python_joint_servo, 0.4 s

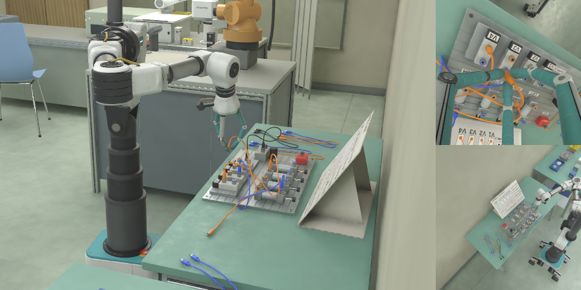R joints 92 71 -89 137 95 -75 -16, 436 -198 164, 3 27 -96, 15 95 27, 10, tips 0 -13 199, 9 5 199, -10 5 199. Torso joints 342. Base. Camera 688 -1800 787, -16 92 -36, 98 19 3
arm.servo_j([1.612, 1.238, -1.562, 2.385, 1.657, -1.317, -0.282])
arm.gripper.move(0.010)
arm.move_thumb(0.000, -0.013, 0.199)
arm.move_index(0.009, 0.005, 0.199)
arm.move_middle(-0.010, 0.005, 0.199)
torso.move(0.342)
base.move(0.000, 0.000, 0.000)

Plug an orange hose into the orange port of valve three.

arm.servo_j([1.483, 1.167, -1.644, 2.384, 1.469, -1.144, -0.228])
arm.gripper.move(0.000)
arm.move_thumb(0.000, -0.009, 0.198)
arm.move_index(0.002, 0.001, 0.197)
arm.move_middle(-0.002, 0.001, 0.197)
torso.move(0.344)
